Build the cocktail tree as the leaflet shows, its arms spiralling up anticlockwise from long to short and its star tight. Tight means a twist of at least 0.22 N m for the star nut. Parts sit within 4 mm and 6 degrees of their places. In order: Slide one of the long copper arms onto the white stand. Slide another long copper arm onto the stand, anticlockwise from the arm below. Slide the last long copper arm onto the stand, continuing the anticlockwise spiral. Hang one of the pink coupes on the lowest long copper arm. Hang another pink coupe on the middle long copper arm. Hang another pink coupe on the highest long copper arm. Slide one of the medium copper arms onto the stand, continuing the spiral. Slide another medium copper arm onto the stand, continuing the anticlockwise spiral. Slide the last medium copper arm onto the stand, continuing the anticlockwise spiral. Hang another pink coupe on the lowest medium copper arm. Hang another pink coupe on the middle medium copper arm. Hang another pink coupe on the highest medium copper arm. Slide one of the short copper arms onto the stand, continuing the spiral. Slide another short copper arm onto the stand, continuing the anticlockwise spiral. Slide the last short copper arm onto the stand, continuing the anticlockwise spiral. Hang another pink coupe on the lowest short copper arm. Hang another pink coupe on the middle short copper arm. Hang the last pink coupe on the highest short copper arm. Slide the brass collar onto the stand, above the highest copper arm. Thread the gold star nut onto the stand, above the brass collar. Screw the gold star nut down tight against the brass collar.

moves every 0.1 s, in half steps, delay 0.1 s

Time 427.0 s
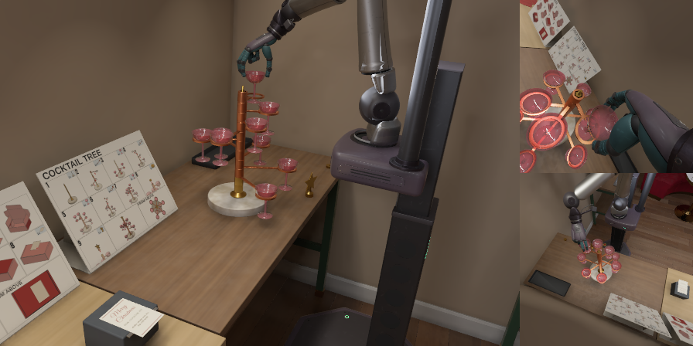C524 R503581636500600499401500487066t515507624i524588625m506588626r490542556l478542551e574501573

R504504499
R504510499
R504520499
R504528499
R504536499
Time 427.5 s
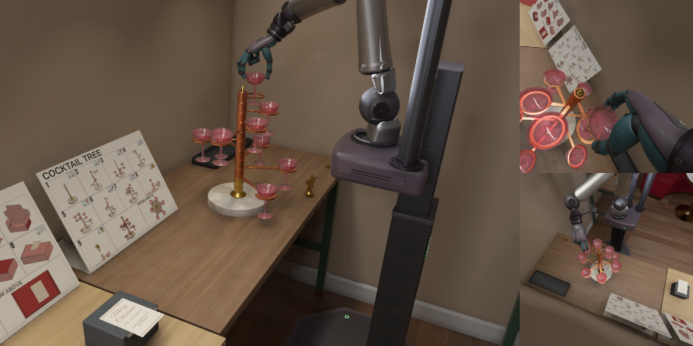C524 R503584636500600499401500487066t515507624i524588625m506588626r490542556l478542551e573502573

R504542499
R502540500
R502536499
R502526500
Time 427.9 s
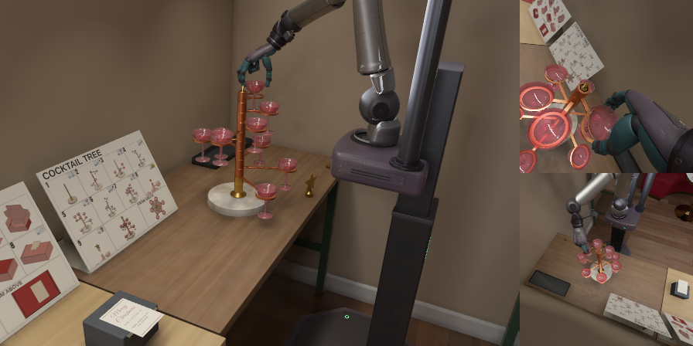C524 R503591636500600499401500487066t515507624i524588625m506588626r490542556l478542551e571502574

R502520499
R502514499
R502510499
R504506499
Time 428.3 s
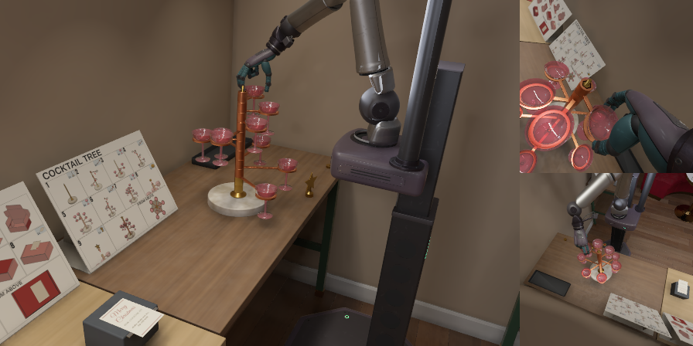C524 R503594635500600499401500487066t515507624i524588625m506588626r490542556l478542551e569503575

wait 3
R502500500t500509500i499495501m501496500r500501500
Rt500503500i500498500m500498500
Rt500499500i500501500m500501500r500499500
Rt500497500i500503500m500503500r500499500
Rt500495500i500505500m500505500
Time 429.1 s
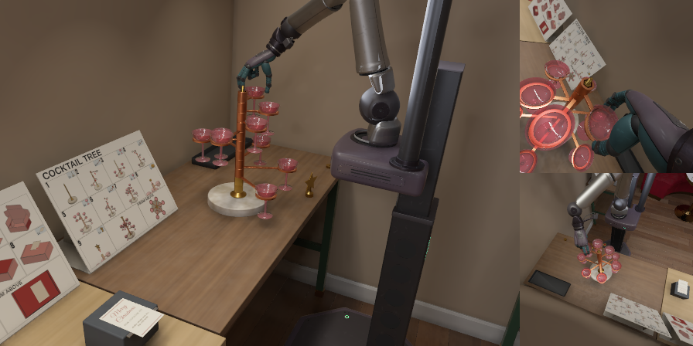C524 R503595635500600499401500487068t515505624i524589625m506589626r490542556l478542551e568503575

Rt500487500i500513500m500514500r500499504l500498504
Rt500487500i500510500m500511500l500499503
Rt500492499i499507499r500499507l501498506
Ri499501500l501499504
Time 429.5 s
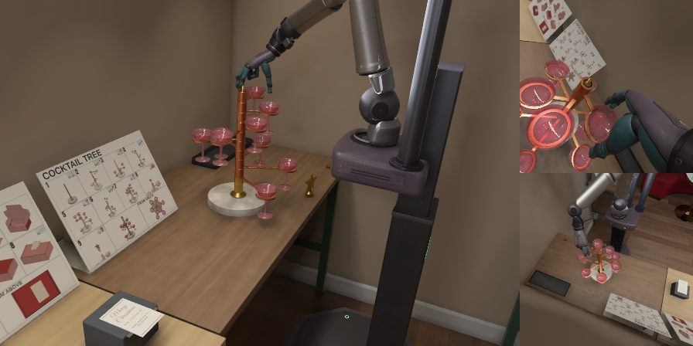C524 R503595635500600499401500487094t515492624i524601626m506601626r490541560l478540554e568503575

Rr500500504l500500503
Rr500500502l500500502
Rr500500502l500500502
hold
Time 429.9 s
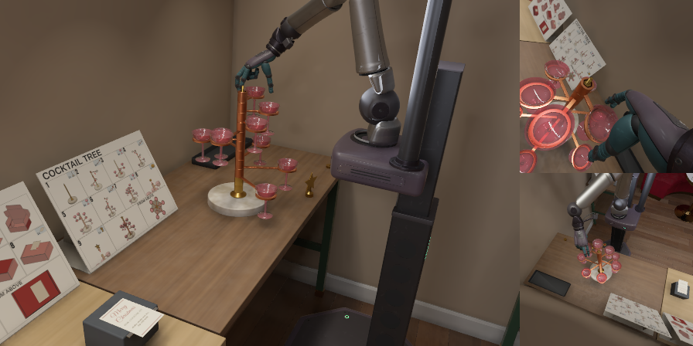C524 R503595635500600499401500487095t515492624i524602626m506602626r490540565l479539559e568503575

hold
R504492499
R502482500
R502464500
R506450501
R516436510500502500500
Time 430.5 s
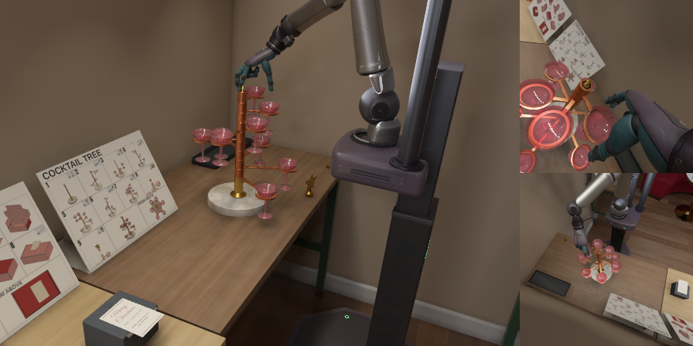C524 R503593636500600499401500487095t515492624i524602626m506602626r490540566l479539559e570503575

R531430524e527494492
R552452548500506500500e510498502
R567482567500508500500e490504514
R581506579500510500500
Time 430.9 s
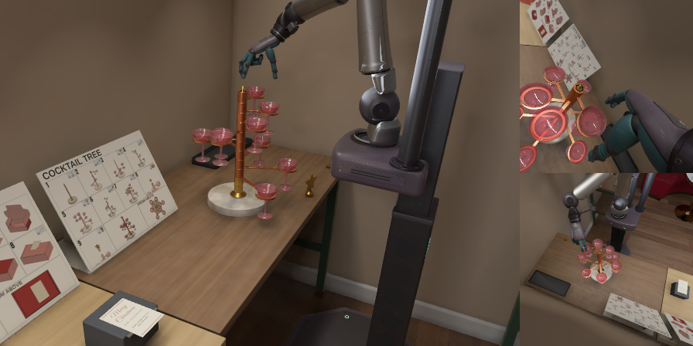C524 R509582641500600500401500489095t515492624i524602626m506602626r490540566l479539559e574502574

R584516582500508500500t500508501i500495500m500495500
R586522584500508500500t500514501i500489500m500489500
R586528582500508500500t500513500i500490499m500489499
R585536580500510500500t500510500i500491500m500489500
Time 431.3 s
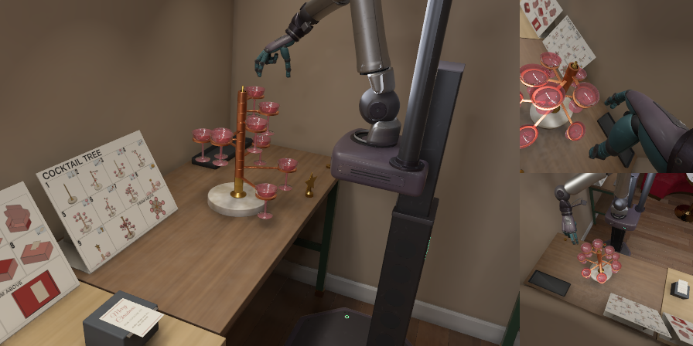C524 R523585654500600500400500494077t515501625i523593626m506594626r490540566l479539559e569504581

R585544578500510500500t500504500i500490500m500489500
R586550576500510500500t500505500i500497500m500497500e461530571
R584556573500508500500t500504500i500498500m500496500
R582564568500508500500i500497500m500497500
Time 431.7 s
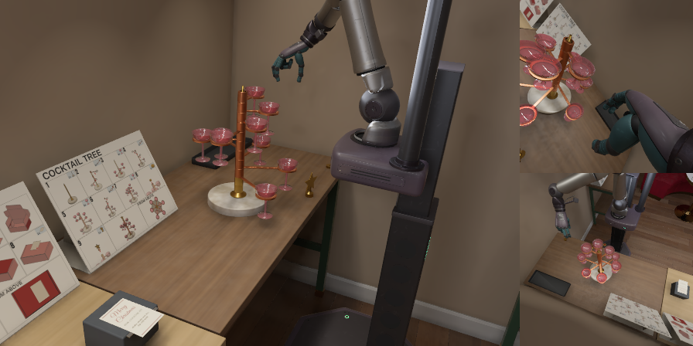C524 R537592668500600499400500499061t515509625i523585626m506585625r490540566l479539559e563508593

R579570564500508498500t500501500i500498500m500498500
R575576561500508500500t500505500i500496500m500497500r500500499l500500499
R572580558500508500500t500501500i500499500m500499500r500500501l501500500
R570584555502508500500t500506500i500497500m500496500r500500499l500500499e492552587
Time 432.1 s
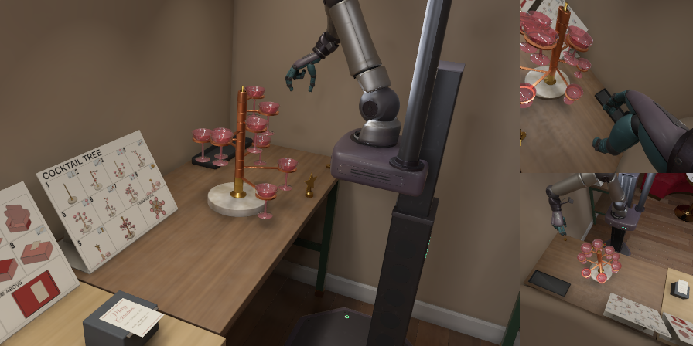C524 R550604679500600499400500504054t515513625i523582626m506581625r490540565l478539559e560515608

R571588551502508500500t500499500i501500500m500501500r500500501l500500501e496554586
R570588547502508500500m500501500e503558583
R571588545500508500500i500501500e512558582
R569588545500508500500e516562581
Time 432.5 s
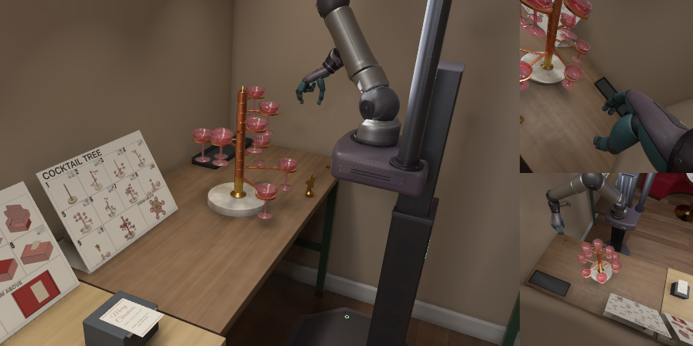C524 R560618687500600499400500508052t515514625i524581626m506581625r490540566l479539559e560522619

R569588545500508498500
R567590546502508500500
R563592543502506500500
R559594544502506500500
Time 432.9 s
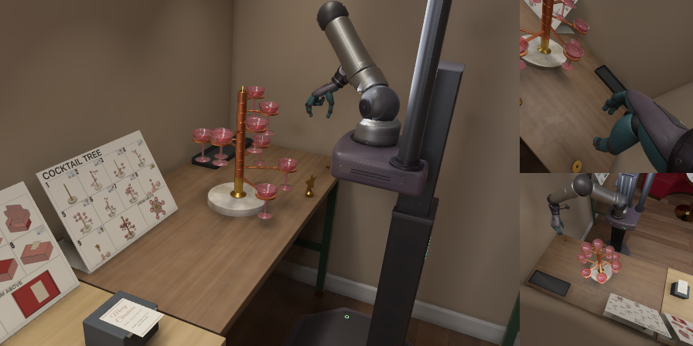C524 R573635696500600499401500513054t515513625i524581626m506581625r490540566l479539560e565536636

R553598543502506500500e531580566
R552602538e532584560
R549604533500504500500e533588556
R544610530500504498500
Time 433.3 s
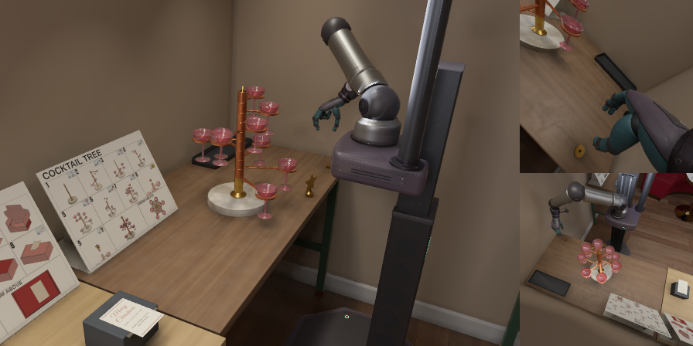C524 R581650703500600499401500516054t515513625i524581626m506581625r490540566l479539560e569547644

R539612526
R529608522502502500500
R525598517502502500500
R516582510e524568521
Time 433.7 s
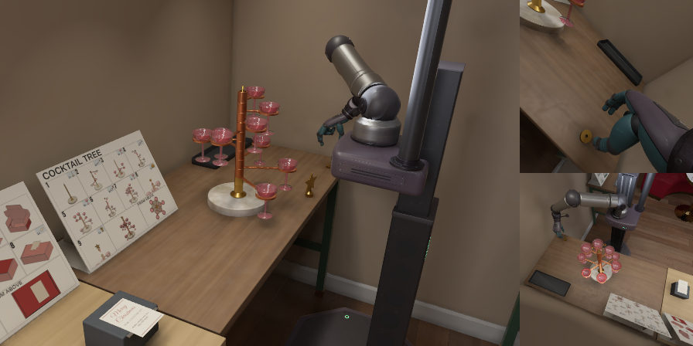C524 R588669708500600499402501517054t515513625i524581626m506581625r490540566l479539560e576562652

R511568507e515558514
R506548501e508544510
R506534500
hold
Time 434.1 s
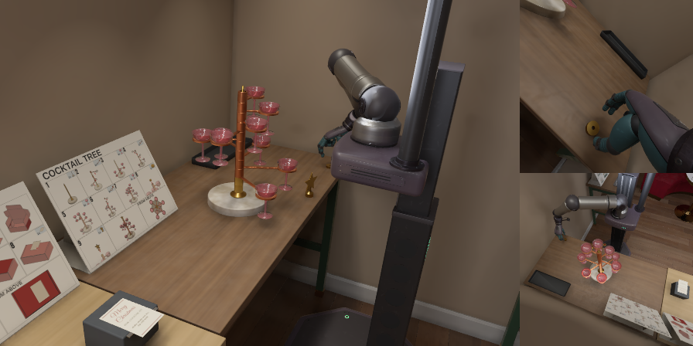C524 R590682710500600499402500518054t515513625i524581626m506581625r490540566l479539560e580574656

R502508499
hold
hold
hold
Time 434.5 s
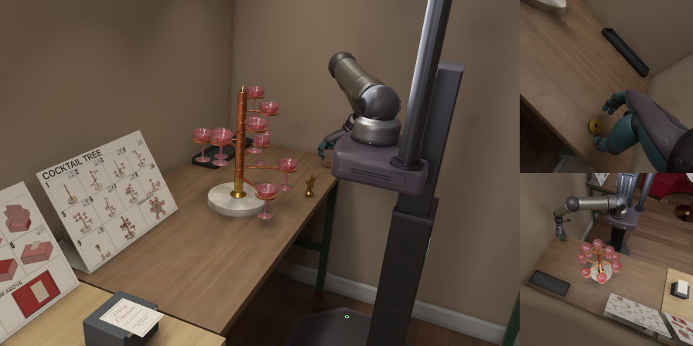C524 R590684710500600499402500518054t515513625i524581626m506581625r490540566l479539560e580575656

hold
hold
hold
R499496496
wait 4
